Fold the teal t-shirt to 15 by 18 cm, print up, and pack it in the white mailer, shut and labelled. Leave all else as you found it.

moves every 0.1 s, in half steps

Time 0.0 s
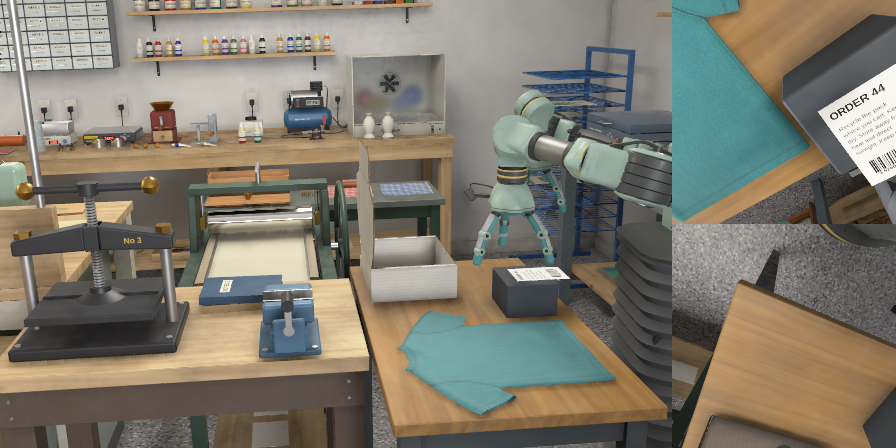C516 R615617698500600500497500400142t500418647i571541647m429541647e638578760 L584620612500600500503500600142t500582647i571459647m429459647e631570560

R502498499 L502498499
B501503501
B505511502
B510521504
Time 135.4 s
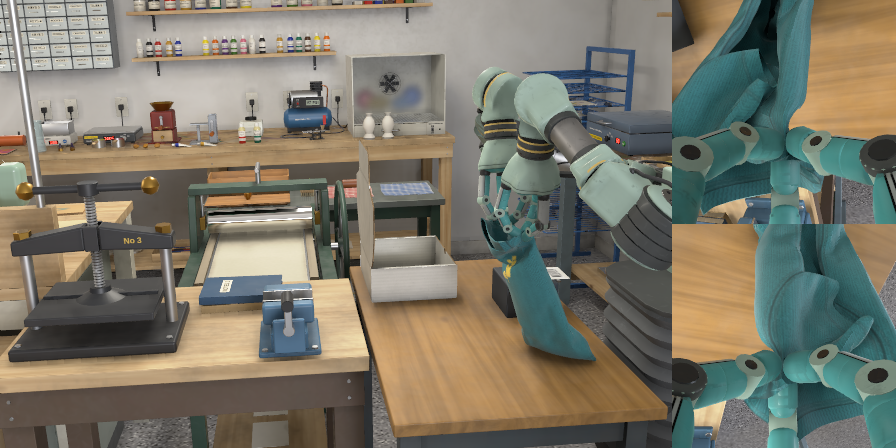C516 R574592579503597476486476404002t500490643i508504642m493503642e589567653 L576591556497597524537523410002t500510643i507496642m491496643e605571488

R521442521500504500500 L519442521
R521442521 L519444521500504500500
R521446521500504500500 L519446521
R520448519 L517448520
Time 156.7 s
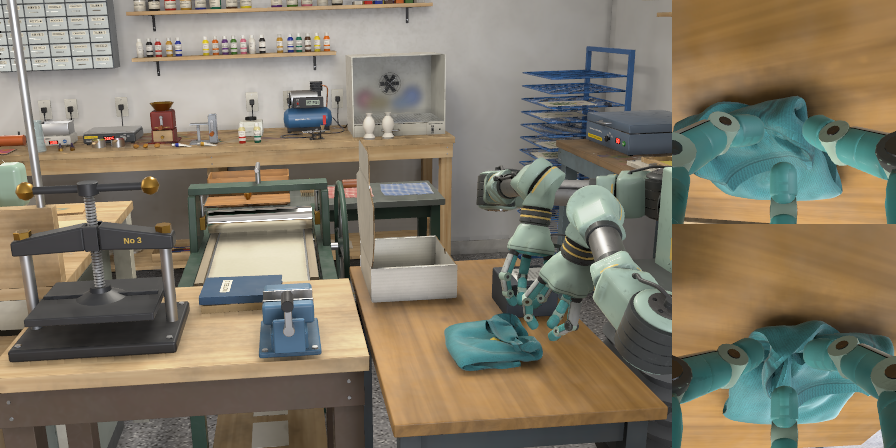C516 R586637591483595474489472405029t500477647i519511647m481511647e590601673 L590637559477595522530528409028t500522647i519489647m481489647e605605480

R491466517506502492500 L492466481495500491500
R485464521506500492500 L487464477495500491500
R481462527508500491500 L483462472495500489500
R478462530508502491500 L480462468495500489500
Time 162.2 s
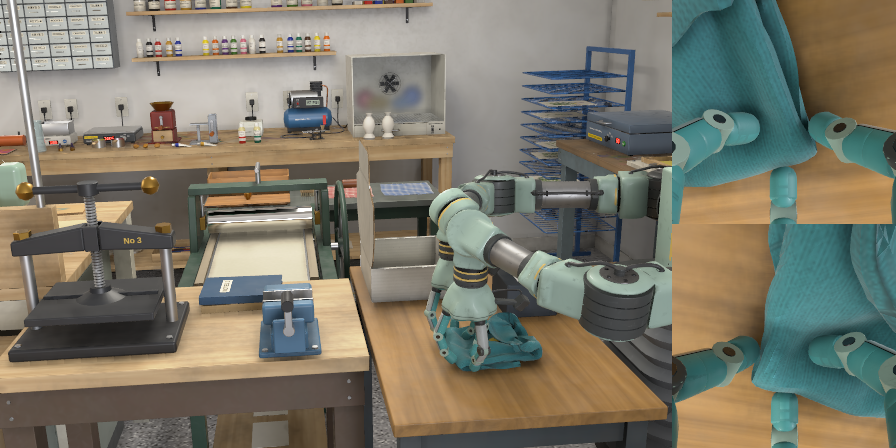C516 R552651586500600494482494402035t500474647i523513647m478513647e584598652 L553651556499600507534506406035t500526647i522487647m478487647e597601497

hold
Li501500500
Ri500501500
hold
R502502499 L502500501i502500500
L502502501
R502502499
R502502501i500501500 L502502499
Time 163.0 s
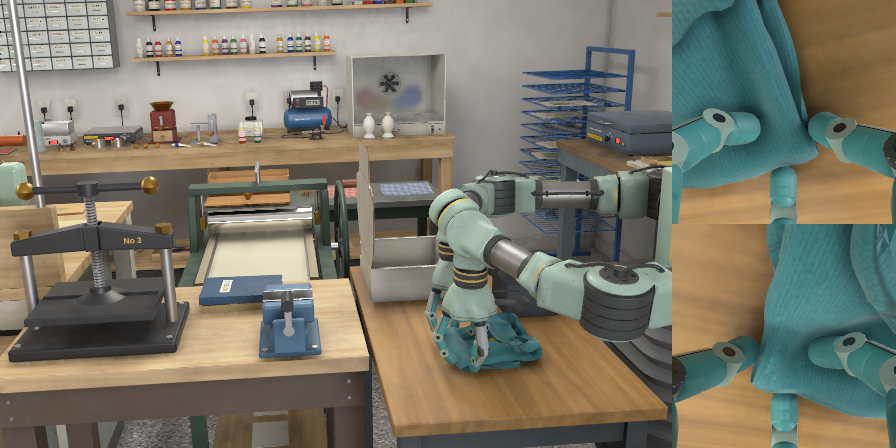C516 R552651586501600494482494402035t500474647i522513646m478513647e584599652 L553651556499600507534506406035t500526647i522488646m478487647e597602498

Li502499501
R502504499 L502502499
hold
L502504499
hold
R502502501t500502499i499500501m501499499 L502502501t500498500i500500501m501501500
R502504501t500505498i497499499m505497498 L502502501t500495498i496502499m506504497
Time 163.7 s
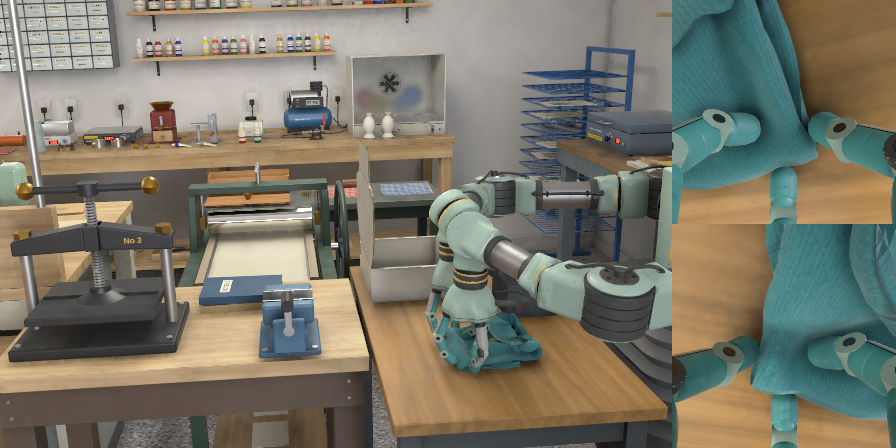C516 R552652586501600494482494402034t500475647i522512646m478513647e584599652 L553652556499600507534507406035t500525647i521488646m478487647e597602497

R504504501t500503500i499500501m503498500 Lt500497500i499501501m503502500
Rt500505499i495497499m506496498 L504504501t500493497i492504497m509506496
Rt500515493i482489491m518489490 Lt500484493i480512490m520512489
Rt500524487i471483482m529483480 Lt500477487i471517481m529516480
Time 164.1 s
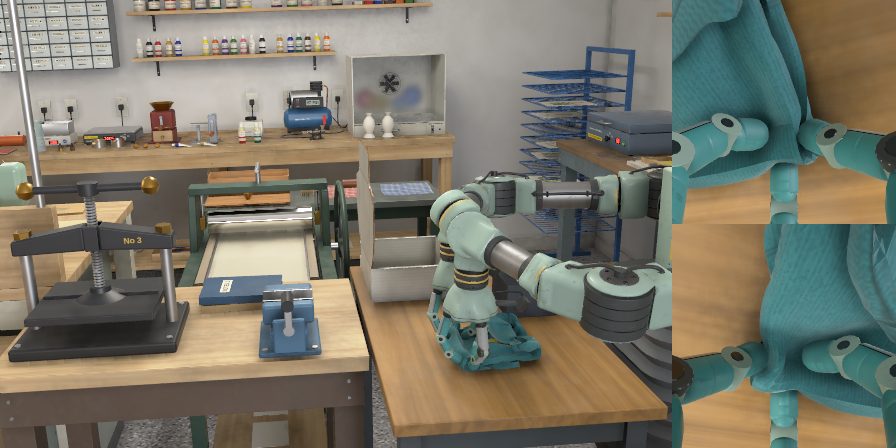C516 R552652586501600494482494402017t500484644i515509643m487508643e584599652 L554652557499600507534507406013t500515643i513492643m489494642e597602498

Rm523487484 Lt500481490m523513484
R504500501t500512494i483491489m517490489 Lt500486493i482511488m518510488
R504502501t500509496i486493492m514492492 L504500499t500489495i484509491m515509491
Rt500507498i489494495m511494495 L504502499t500491496i487508493m513508492
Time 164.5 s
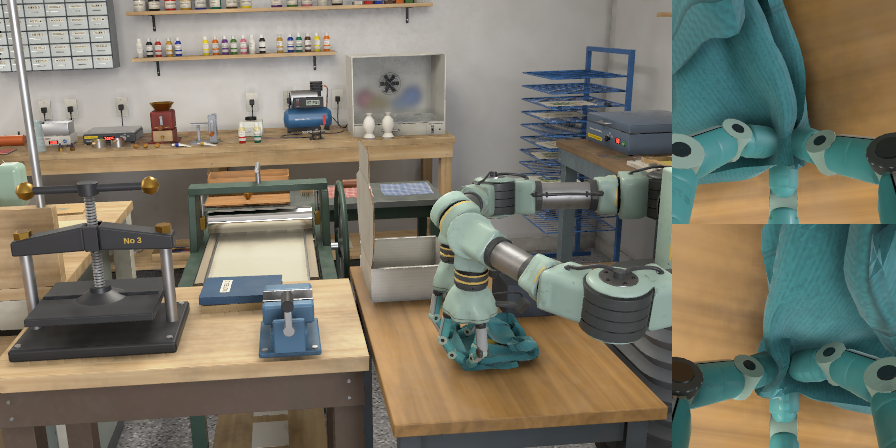C516 R552652586500600494482494402006t500490642i510506641m491505641e584599652 L554652557499600507534507406006t500511642i510494642m492495642e597602498

Rt500505498i491495496m509495496 Lt500493498i490506495m510506495
R502504501t500502499i494497498m506497498 Lt500496499i494504497m506504497
Rt500500501i497499500m503498500 Lt500499500i497502499m503502499
Rt500499501i499500501m501500500 L502504499t500500501i499501500m501501500
Rm502499500
Rt500502500i498499500m503499499 Li498502500m503502499
R504504501t500503499i496498499m505497498 Lt500496498i495503499m506503498
Rt500510495i488493494m513493492 L504502501t500490495i488507494m513507493
R506504500t500516490i480489487m522488485 Lt500483490i480512487m520512486
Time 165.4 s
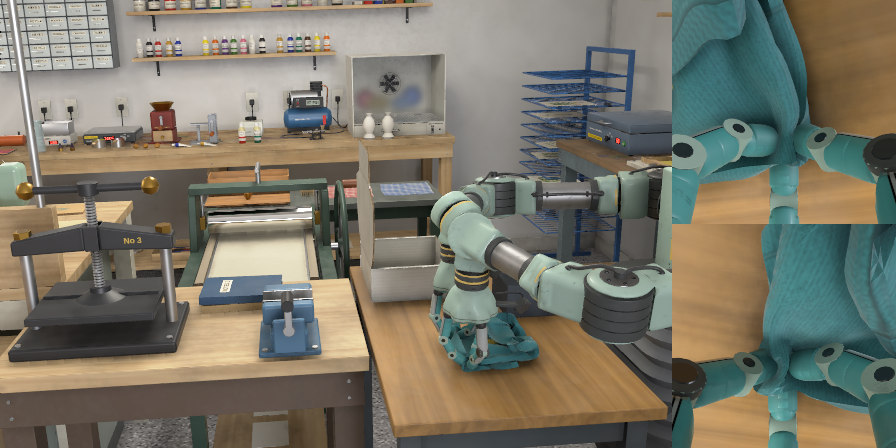C516 R552652586500600494482494402006t500490644i510506643m490505643e584599652 L554652557499600507534507406007t500512644i510494643m491495643e597602497

Rt500520487i475486481m527485479 L504504501t500479486i475515480m526515479
R506502500t500520487i475485480m527485479 L504504501t500478486i474515480m526515478
R506504500 L506504500m526515478
Rt500520487 Li474515480
Ri475486480 L506502500
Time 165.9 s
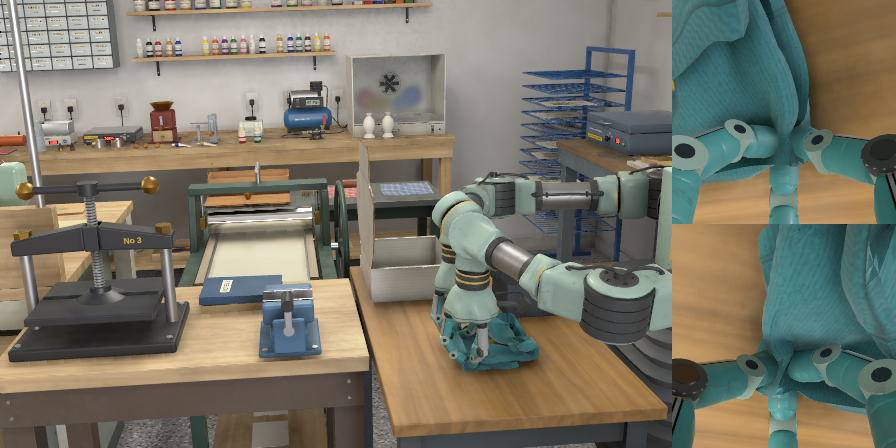C516 R553653586500600494482494402004t500490643i509505642m491505643e584600653 L554652557499600507534507406005t500511644i510494643m492495643e597602497

hold
L504504499
R504504501 L504504499
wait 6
R504502501 L504500499
R504498501 L506496498
R504492501 L508490500
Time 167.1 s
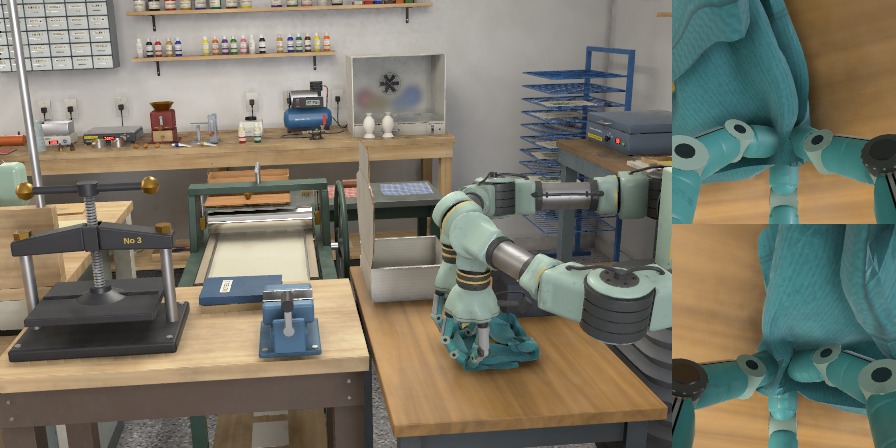C516 R553652586500600494482494402004t500490643i509505642m491505643e584600653 L554652557499600507534507406005t500511644i510494643m492495643e597602497

R506484500500498500500 L510484499
R509476502 L511476501
R509470502 L513470500
R509466502 L513468500
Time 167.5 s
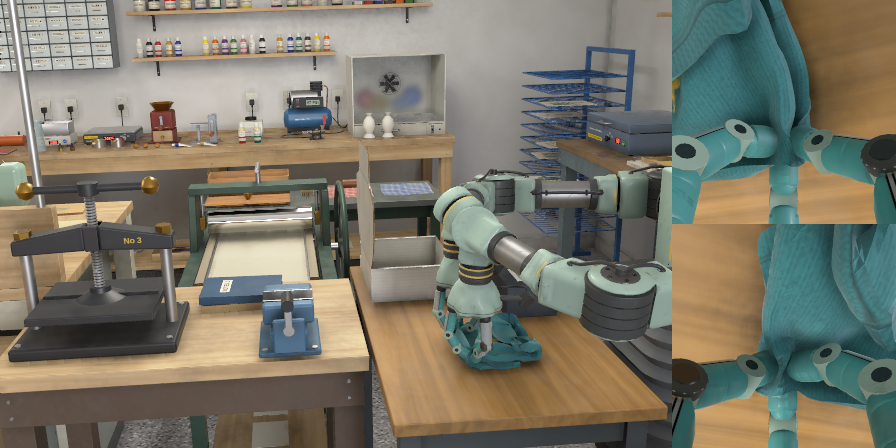C516 R554650586500600494483494402004t500490643i509505642m491505643e584598653 L556649557499600507534506406005t500511644i510494643m492495643e597600497

R506464500 L513466500
R508464500 L513464500
R511464501 L513464500
R513460500498500499500 L515462500
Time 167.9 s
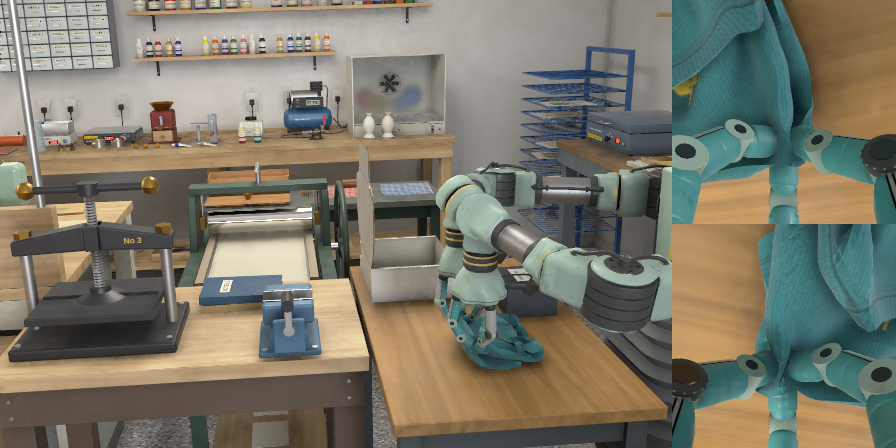C516 R555644586500600494483494402004t500490643i509505642m491504643e584594653 L558644557499600507534506406005t500511644i510494643m492495643e597597496

R515456502 L515458500502500499500
R517454501 L517452501
R517450501498500501500 L519450501
R517450501 L519448501502500499500
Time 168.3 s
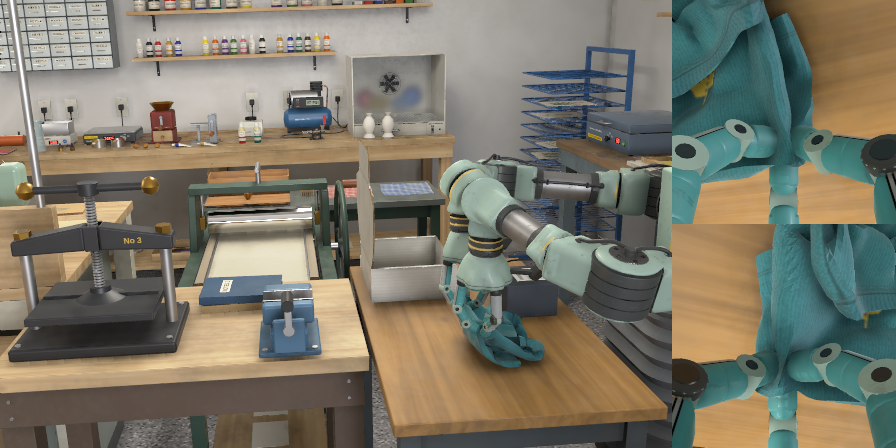C516 R557637586501600492483493402004t500490643i509505642m491504643e585589654 L560636557499600507534507406005t500511644i510494643m492495643e598592495

R520448502 L519448501
R520446502498500499500 L517446501502500501500
R518444503 L517444501
R516444504 L515444502502500499500
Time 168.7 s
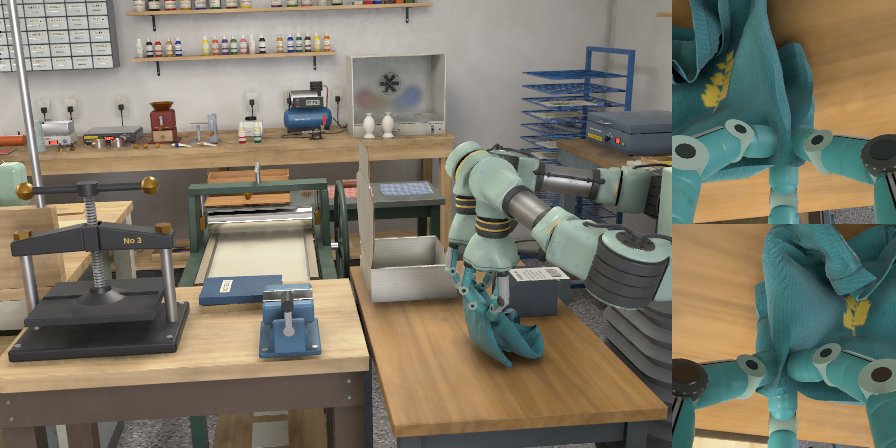C516 R560628586501600491483491402004t500490643i509505642m491505643e586584655 L563628558499600509534508406005t500511644i510494643m492495643e598587494

R516446504 L513444502502500499500
R511446503498500501500 L511446501
R509448503 L507448502
R506446505 L505448503
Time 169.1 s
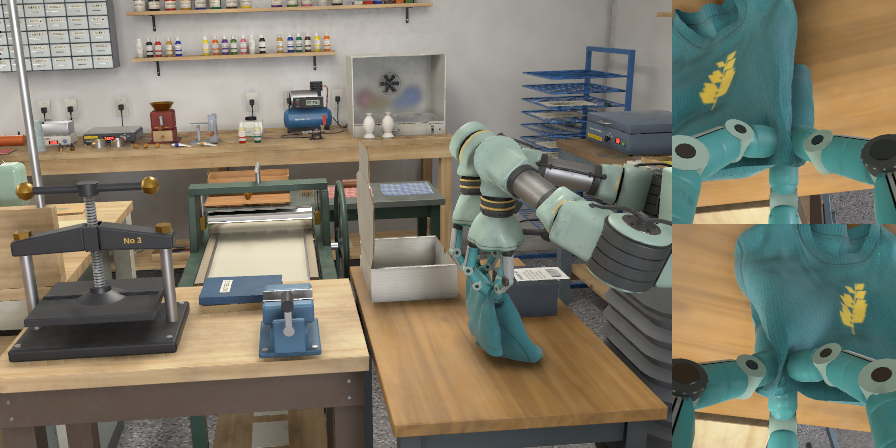C516 R562619587501600490483490402004t500490643i509505642m491505643e587578656 L564618558499600510534509407005t500511644i510494643m492495643e599581495

R504446505 L504448505
R502444506 L503444503
R502442506 L501442504
R502440506 L501438504
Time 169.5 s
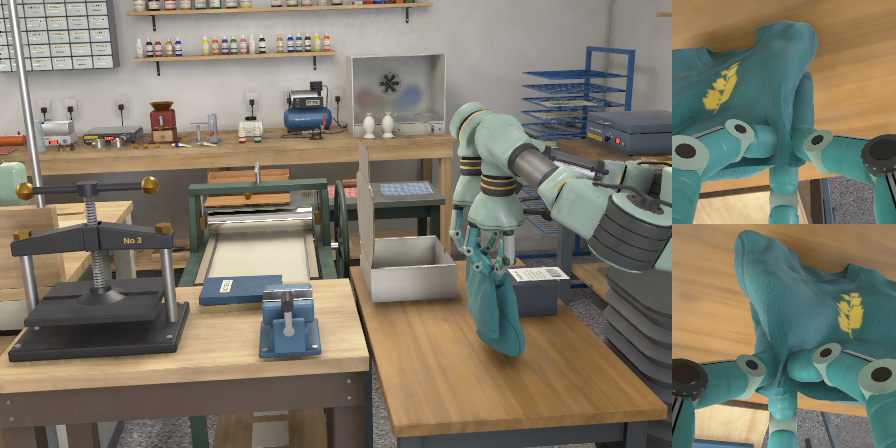C516 R562610588501599490483490402004t500490643i509505642m491505643e588572655 L564609559499600509534509407005t500511644i510494643m492495643e600574497

R504438507 L502436506
R502436508 L504436507
R504436507 L502436508
R502436508 L502438508
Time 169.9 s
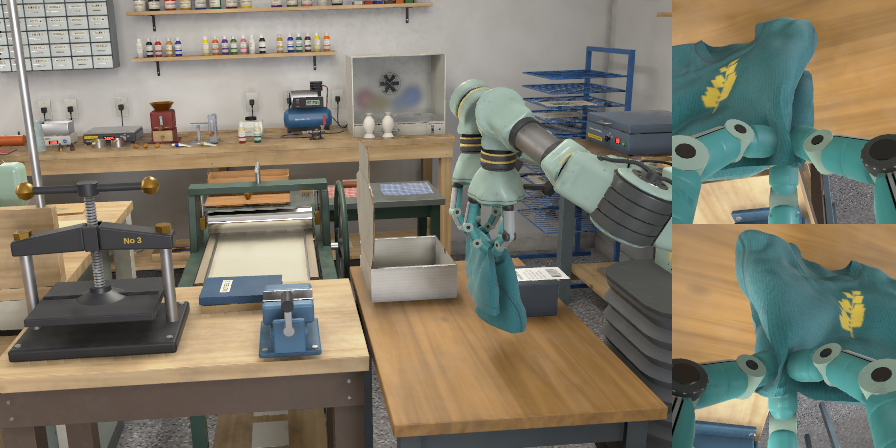C516 R562599589501599490483490402004t500490643i509505642m491505643e591564654 L564599560499600510534509407005t500511644i510494643m492495643e602566500

R502440508 L502440506
R502442508 L502442506
R502446508 L502446506
R502450506 L502450506
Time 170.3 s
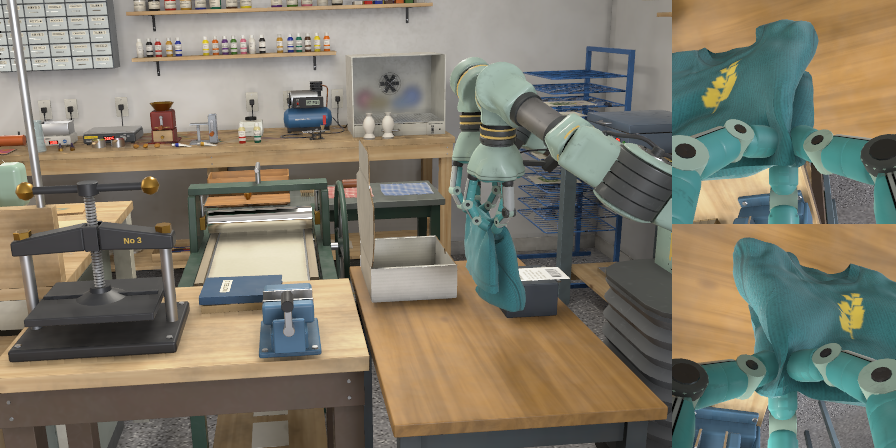C516 R562589590501599490483490402004t500490643i509505642m491505643e594557653 L564589561499600510534509407005t500511644i510494643m492495643e604558504

R502454506 L504454505
R502462506 L503460503
R503466503 L503466503
R503476503 L503476503
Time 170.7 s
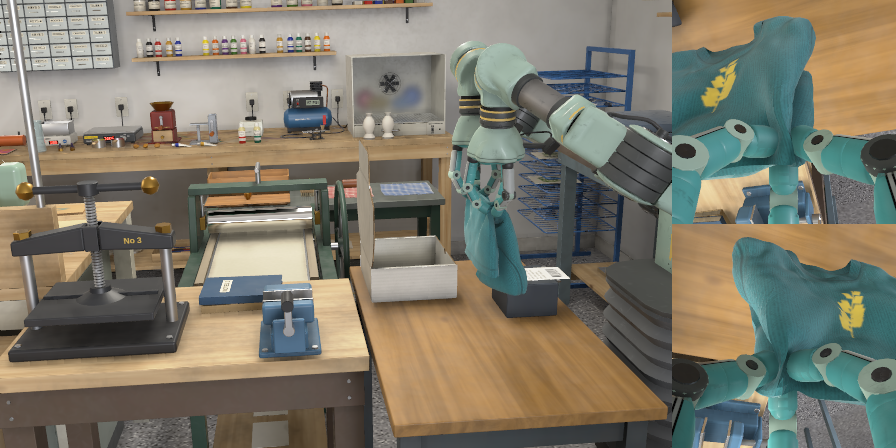C516 R562582591501599490483490402004t500490643i509505642m491505643e596552651 L564582562499600510534509406005t500511644i510494643m492495643e606553507

R502482501 L502484501
L502490499
L502494499
R504496501500502500500
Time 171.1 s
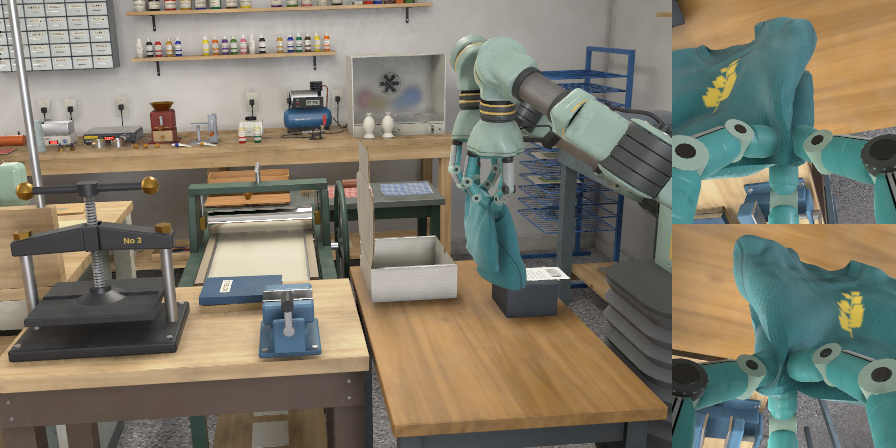C516 R562581591501600490483490402004t500490643i509505642m491505643e597550650 L564580562499600510534509407005t500511644i510494643m492495643e606551508

hold
hold
R502498501
hold
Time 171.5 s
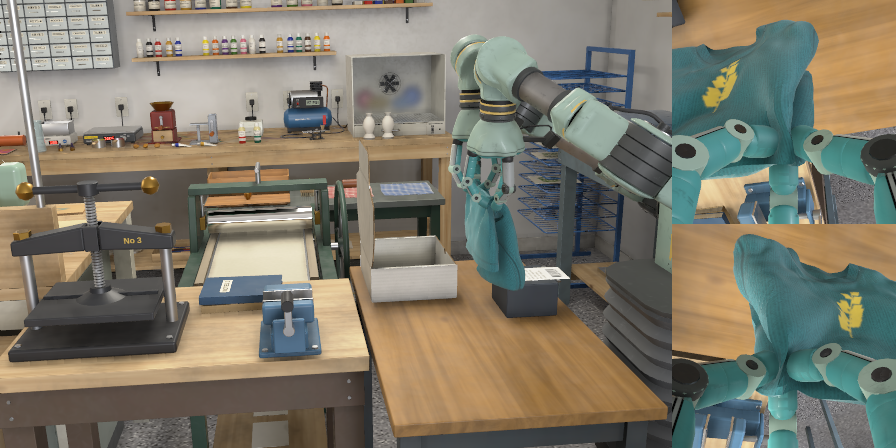C516 R562580591501599490482490402004t500490643i509505642m491505643e597550651 L564580562499600509534509406005t500511644i510494643m492495643e606551508

hold
hold
hold
hold
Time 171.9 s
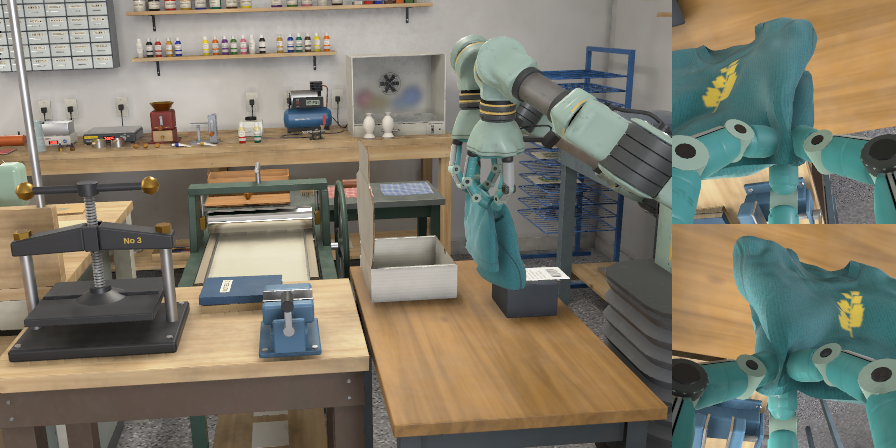C516 R562580591501599490482490402004t500490643i509505642m491505643e597550651 L564580562499600509534509406005t500511644i510494643m492495643e606551508

hold
hold
hold
hold
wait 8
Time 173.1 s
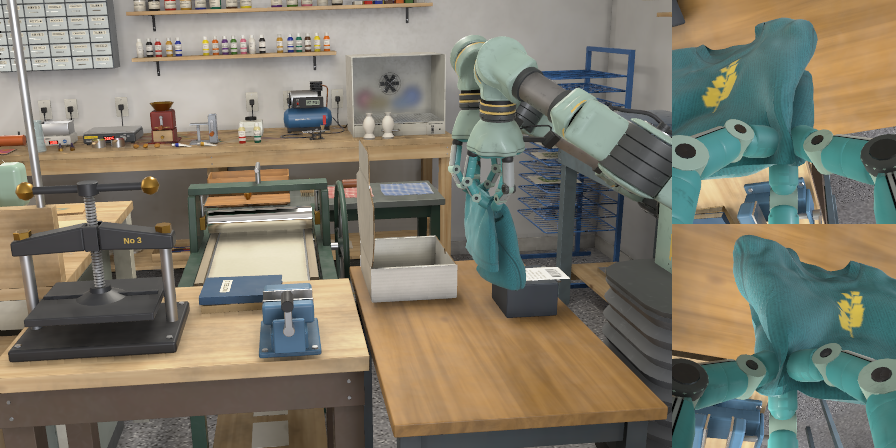C516 R562580591501599490482490402004t500490643i509505642m491505643e597550651 L564580562499600509534509406005t500511644i510494643m492495643e606551508

B500497500
B500488500
B500477500
B499466500
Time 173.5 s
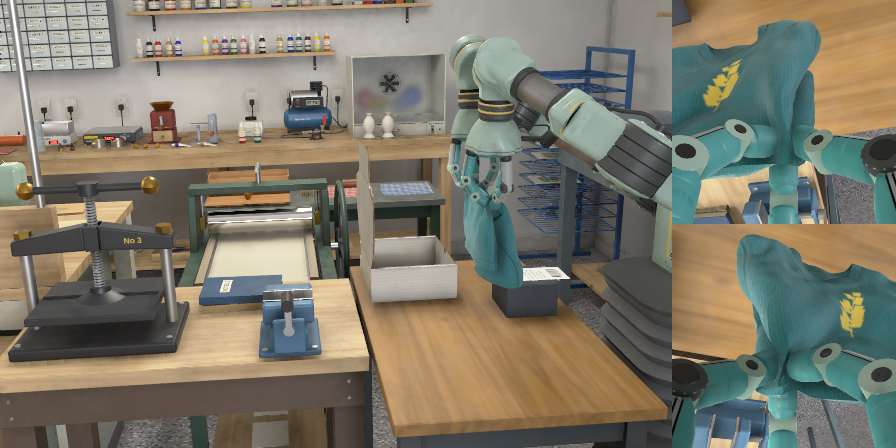C516 R561580596501600491482491402004t500490643i509505642m491505643e597550655 L564580567499599510534510407005t500511644i510494643m492495643e606551513

B499457500
B499448500
B500441500
B499436500
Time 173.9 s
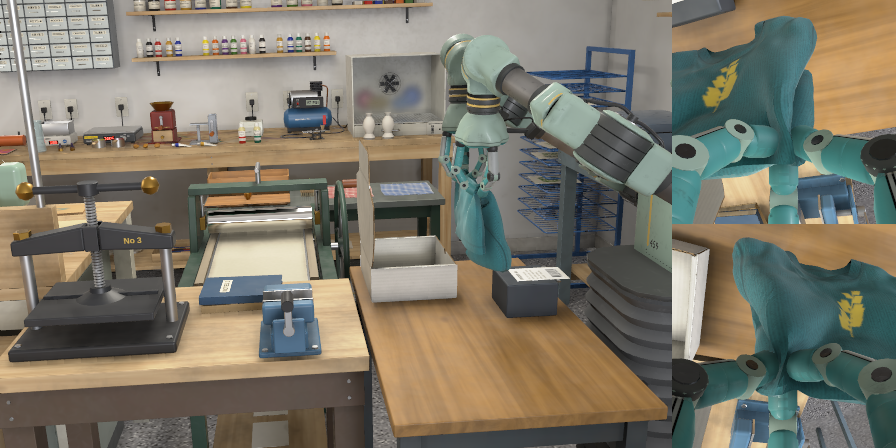C516 R560580619501600490482490402004t500490643i509505642m491505643e596550676 L562580590499600510534509407005t500511644i510494643m492495643e605551534

B499433500
B499431500
B499431500
B499433500
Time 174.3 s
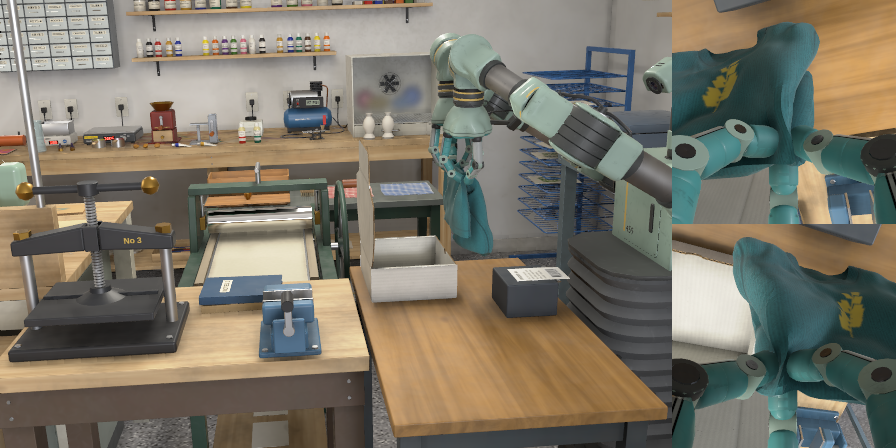C516 R558580648501599490482490402004t500490643i509505642m491505643e594550703 L560580618499600509534509406005t500511644i510494643m492495643e603551561

B499437500
B499442500
B499450500
B499459500
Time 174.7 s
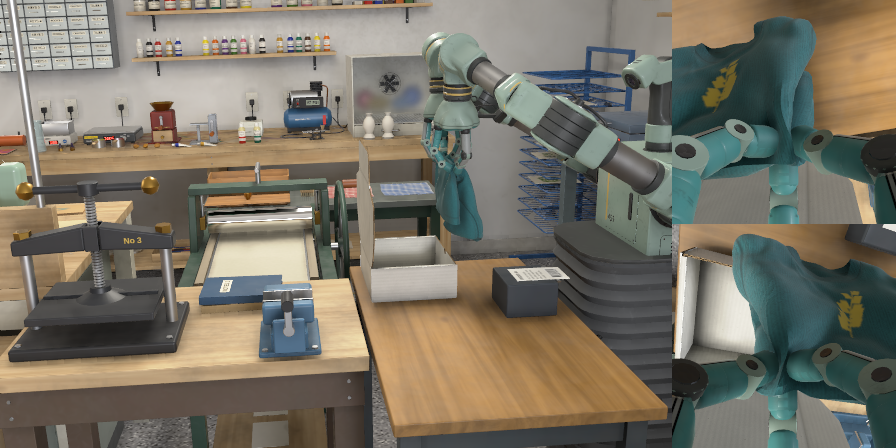C516 R557581671501599490482490402004t500490643i509505642m491505643e592550727 L559580642499600509534509406005t500511644i510494643m492495643e602551585

B500469500
B500480500
B500491500
hold
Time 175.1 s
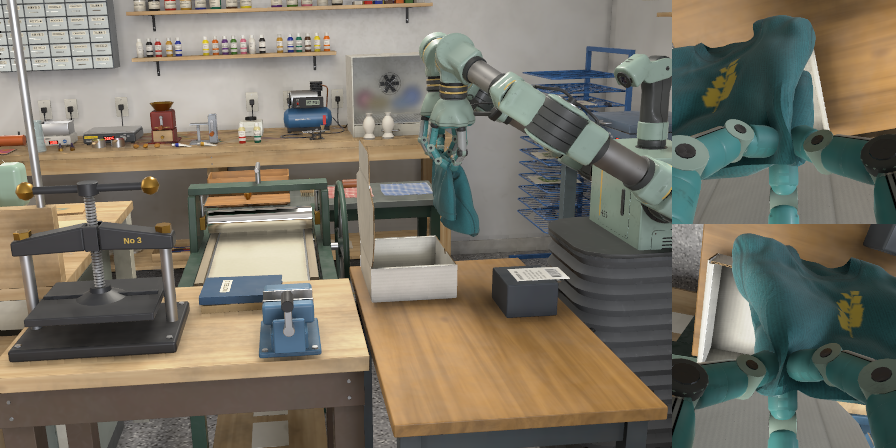C516 R556581678501599490482490402004t500490643i509505642m491505643e592550736 L558580649499600509534509406005t500511644i510494643m492495643e601551594

hold
hold
hold
hold
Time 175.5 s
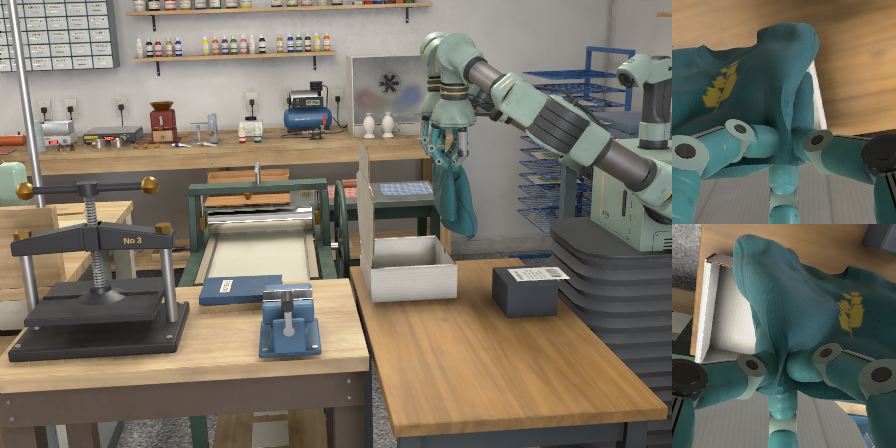C516 R556580677501600490482490402004t500490643i509505642m491505643e592550737 L559580648499600510534509407005t500511644i510494643m492495643e601551594

hold
hold
hold
hold
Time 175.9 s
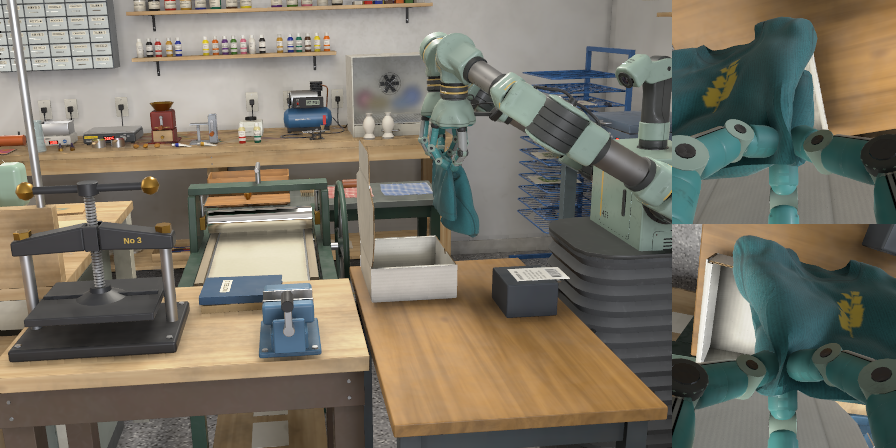C516 R556580677501599490482490402004t500490643i509505642m491505643e592550737 L559580648499600509534509407005t500511644i510494643m492495643e601551594

hold
hold
hold
hold
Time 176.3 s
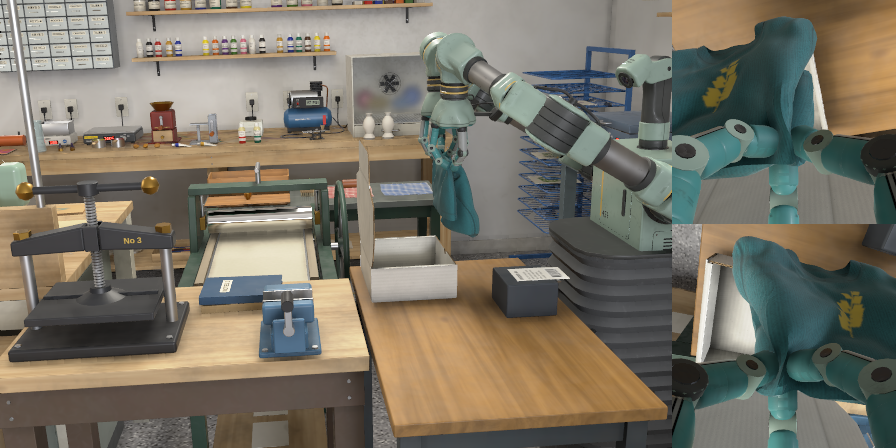C516 R556580677501599490482490402004t500490643i509505642m491505643e592550737 L559580648499600509534509407005t500511644i510494643m492495643e601551594

hold
hold
hold
hold
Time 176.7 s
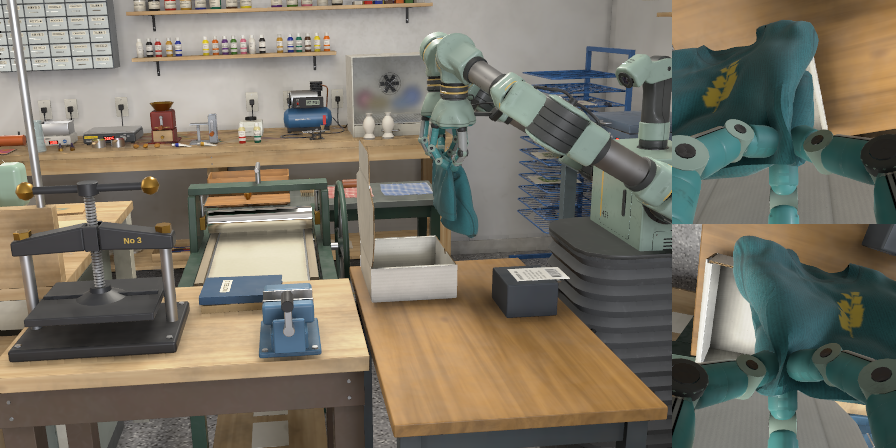C516 R556580677501599490482490402004t500490643i509505642m491505643e592550737 L559580648499600509534509407005t500511644i510494643m492495643e601551594

hold
hold
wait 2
R501498502501500502500 L501498502
R497498503 L497498503499500502500
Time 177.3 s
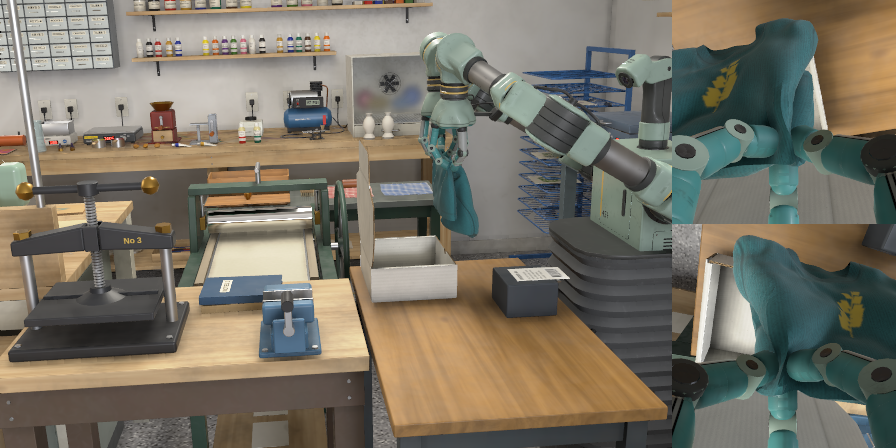C516 R556580677501600490482490402004t500490643i509505642m491505643e592550737 L558580648499600510534509407005t500511644i510494643m492495643e601551594

R490500507500500506500 L491500505500500506500
R484500509498500509500 L486500508498500509500
R478500511499500511500 L480502510499500511500
R474502512500500513500m527485478 L475502514500500513500
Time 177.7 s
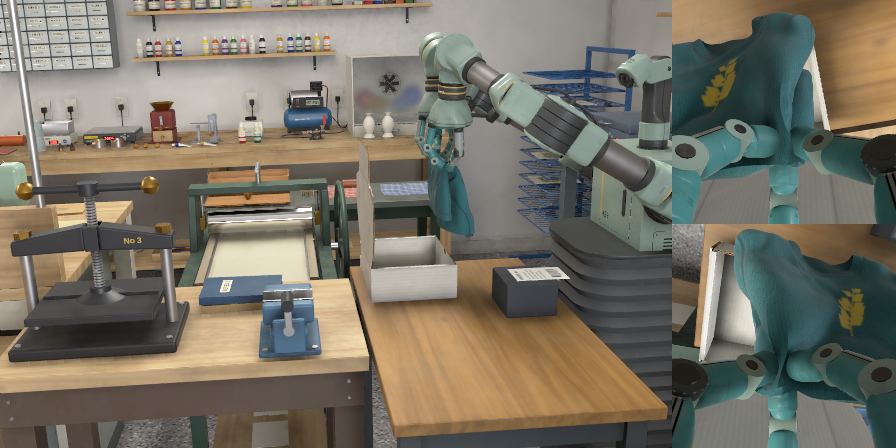C516 R553581678497599490483489402004t500490643i509505642m491505643e592551738 L556581649495600509534510406005t500511644i510494643m492495643e600551596

R471502515500500515500 L471502515498500515500
R469504516501500516500 L469504516499500517500
R469504516499500517500 L469504514499500517500
R469504516499500519500 L469506514499500519500
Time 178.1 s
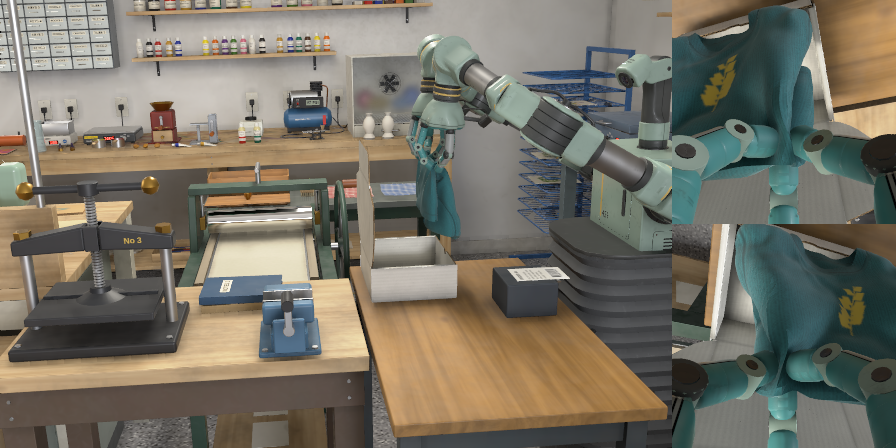C516 R547582681488599490484488402004t500490643i509505642m491505643e591552740 L550582652486599508533512406005t500511644i510494643m492495643e599553598

R469506514499502519500 L469506514499500519500
R471506513501502518500 L471506515499502517500
R474506512499500517500 L475506514499502517500
R480506510498500515500 L480506510498500515500
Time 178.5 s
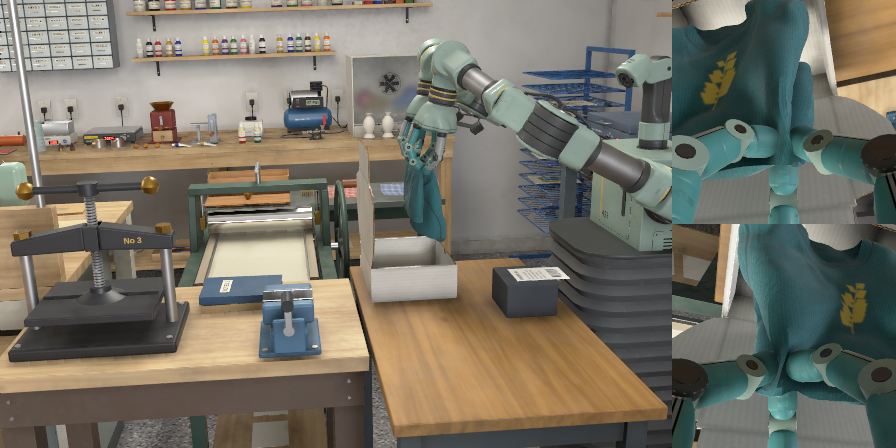C516 R541583683477597489485486402004t500490643i509505642m491504643e591554743 L544583654476597507531515406005t500511644i509494643m492495643e598554600

R486506508500500513500 L488508508498500515500
R491508505500500513500 L491508505500500513500
R497510503502500512500 L497512503499500511500
R502516499501500510500 L502516499498500509500
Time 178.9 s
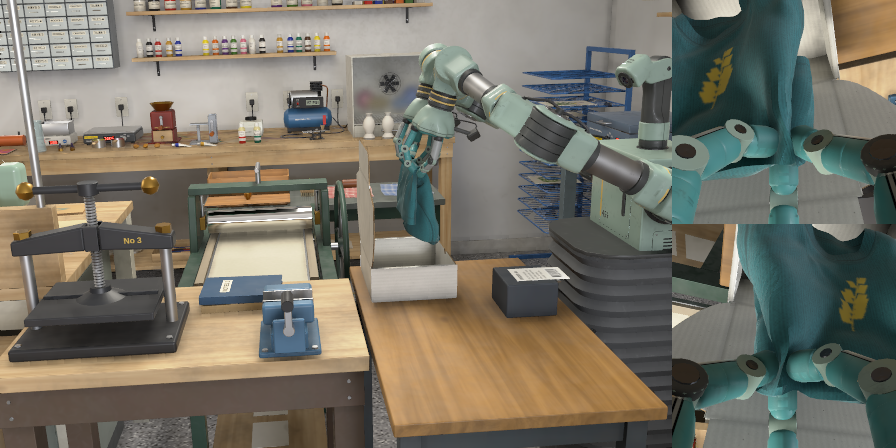C516 R539585684470595489486484402004t500490643i509505642m491504643e590557746 L541585656469595506530516406005t500511644i509494643m492495643e597556599

R506524498500500508500 L506524498498500509500
R506532498500500508500 L506532498498500509500
R506538500500500508500t500521487 L506538500498500509500
R506542500500502508500 L506542500498500509500
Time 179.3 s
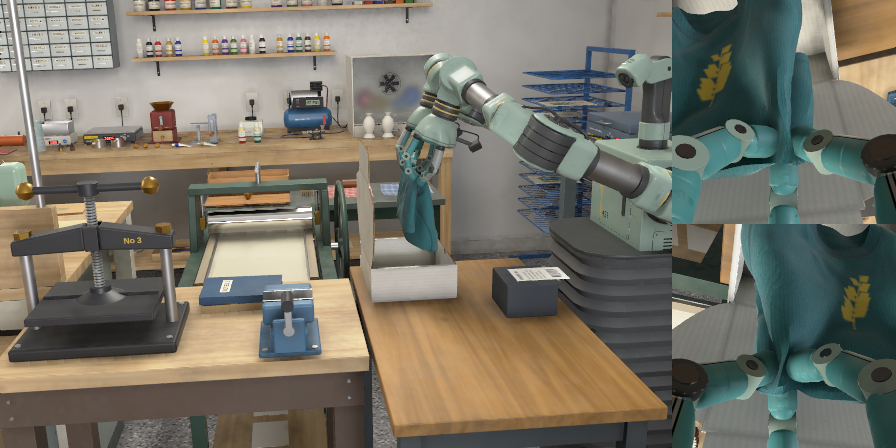C516 R539590684465593489487484402004t500490643i509505642m491505643e589561749 L541590656464593505529516406005t500511644i509494643m492495643e596560596

R506544500500502506500 L506544500
R508546500500500506500 L508546500500498506500
R506544500500500506500 L508546500500498506500
R508544498500500506500 L508542498500500506500
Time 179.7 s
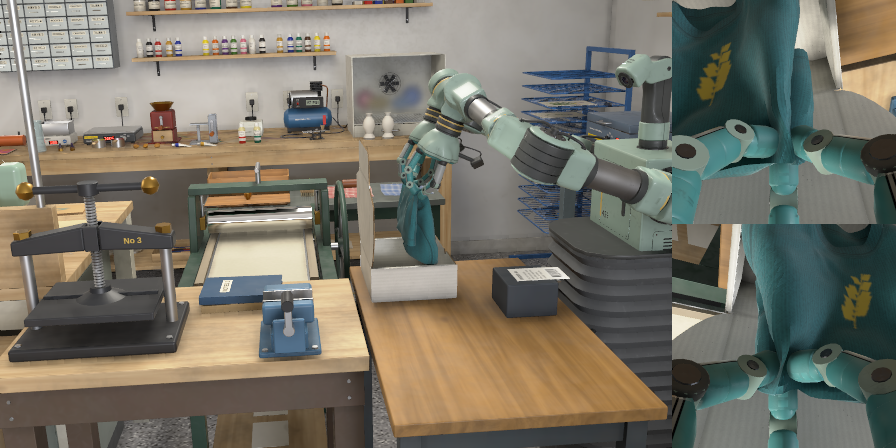C516 R540598684461592489487483402004t500491644i509505642m490505643e588566752 L542598656460592504529517406005t500511644i509494643m492495643e594566593

R506538498 L506538498499500504500
R506532498501500504500 L506532498499500504500
R504522501 L504524501
R504516501 L504516499
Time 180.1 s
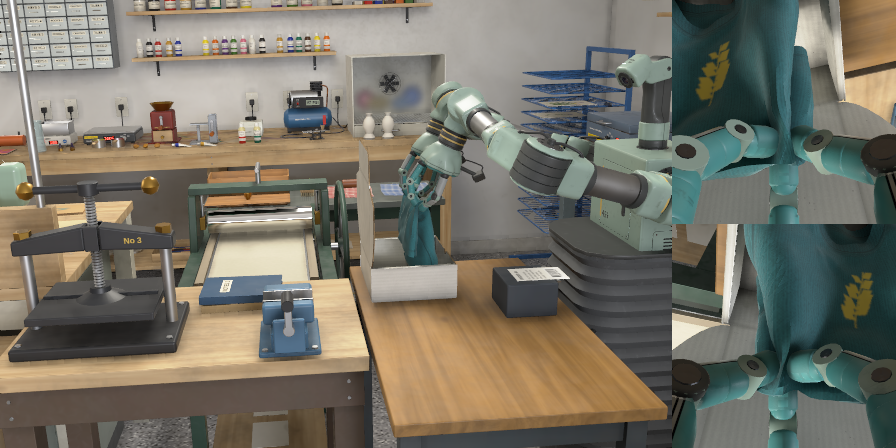C516 R540605684459591490487483402004t500491644i509505642m490505643e587571754 L542605656458591504528517406005t500511644i509494643m492495643e593570591

hold
R504502499
hold
hold
hold
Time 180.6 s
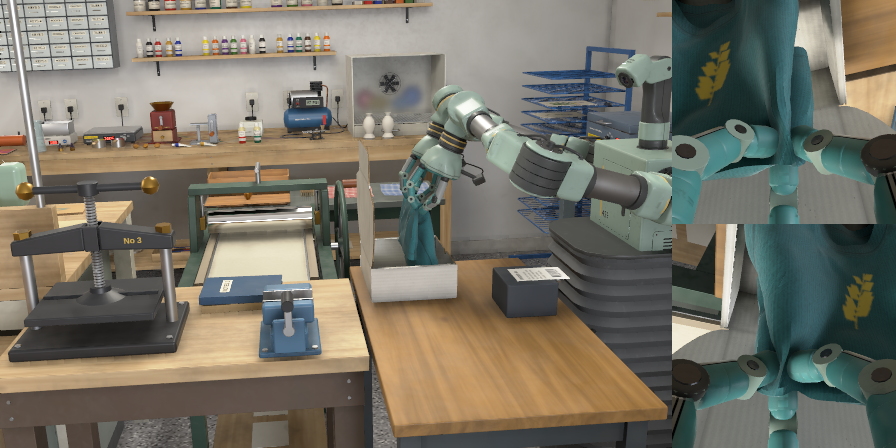C516 R540606684459591490487483402004t500491644i509505642m490505643e587571754 L542606656458591504528517406005t500511644i509494643m492495643e593571591

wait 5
R503500497501500502500 L504502499
R505506496 L505506496
R507514494 L507514494
R508518491 L507518489499500502500
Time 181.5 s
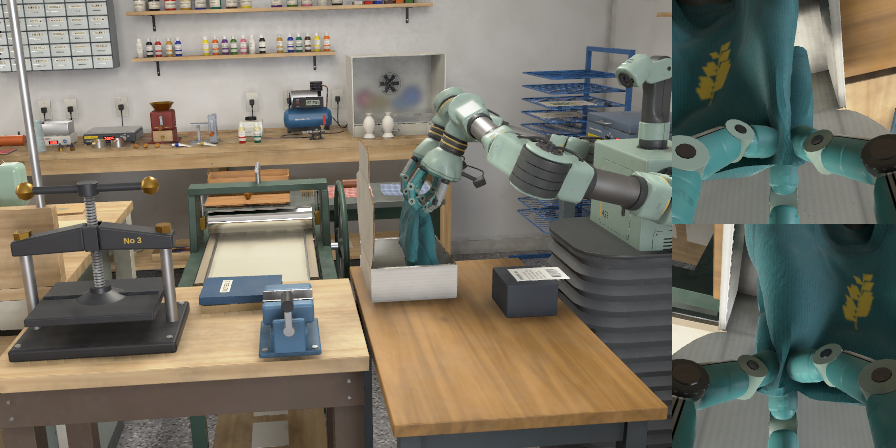C516 R541608684458590490487483402004t500491644i509505642m490505643e587572754 L543608655458591504528517406005t500511644i509494643m492495643e593572590

R508522491 L508522491
R506522492 L506522492
R503522495 L505522494
R499520496499500502500 L501520496
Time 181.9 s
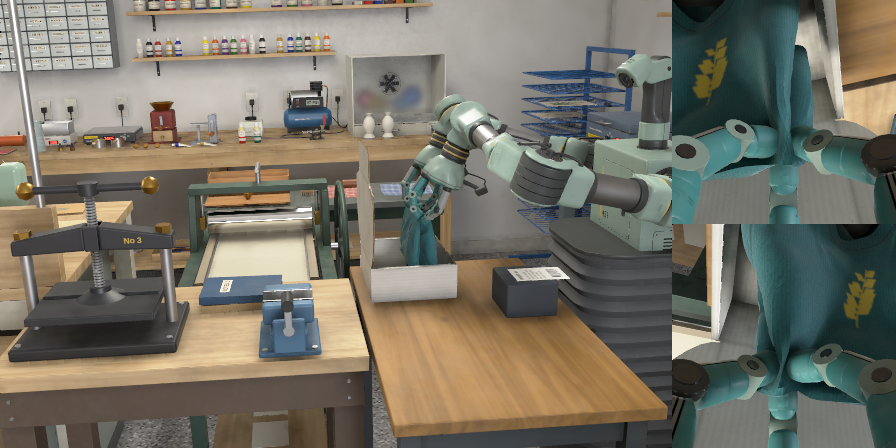C516 R541612683458590490487483402004t500491644i509505642m490505643e586575754 L543612654457590503528517406005t500511644i509494643m492495643e593575588

R495520497 L496520499501500502500
R492522500499500504500 L492522500
R490520501 L487522500499500504500
R485522500499500504500 L485520500
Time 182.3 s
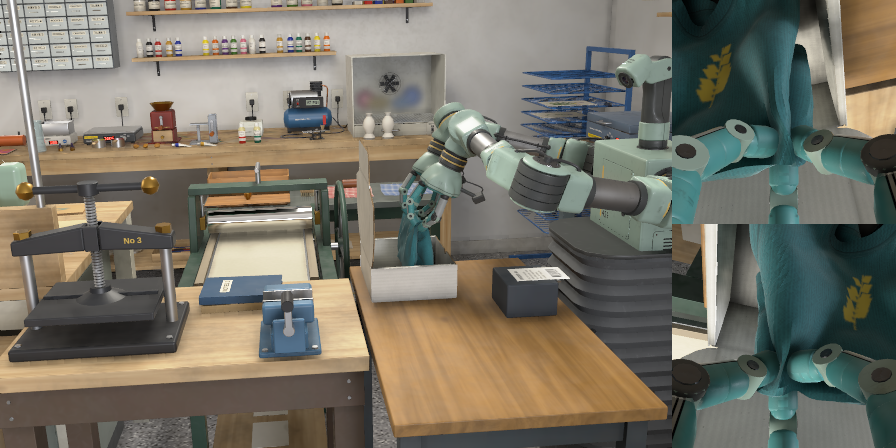C516 R539616682457590490488483402004t500491644i509505642m490505643e585578754 L541616654456590503528517406005t500511644i509494643m492495643e592578588

R483520499499500504500 L484520501499500504500
R483522499499500504500 L484520501499500504500
R484520501499500504500 L483522499500500506500
R484520501499500504500 L483520499
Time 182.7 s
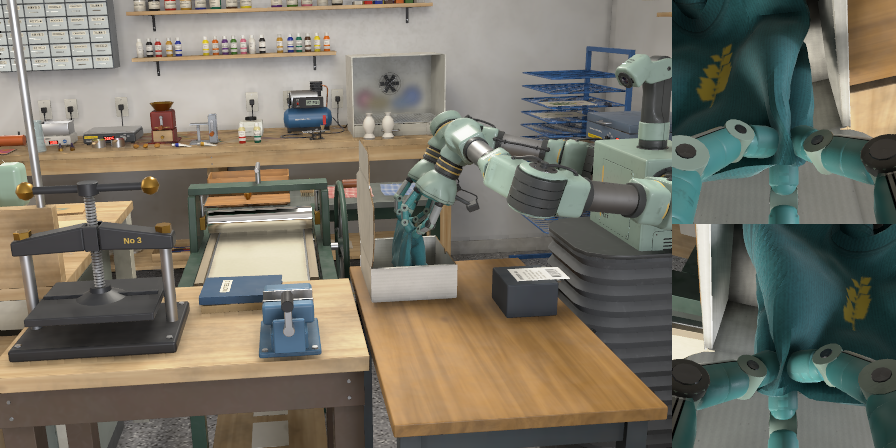C516 R536620682455588489488482402004t500491644i509505642m490505643e584581754 L538620654453588503528518405005t500511644i509494643m492495643e591581588

R484520501500500506500i475485480 L485522498499500504500
R483520499 L484522501499500504500
R483522499501500504500 L484522501
R484522501501500504500 L482520501499500504500
